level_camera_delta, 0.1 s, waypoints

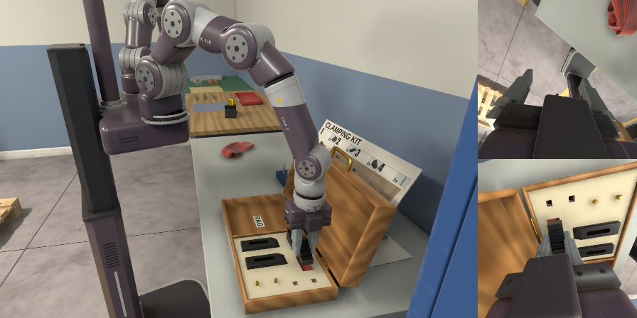R 148 490 584, -1 100 1, -98 -1 -18, 28. L -297 318 1422, 0 100 1, 59 1 -81, 94. Base. Camera 572, -1 40 91, 100 1 0

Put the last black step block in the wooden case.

R501501499499500499490 L500500501500500500500 B500499500
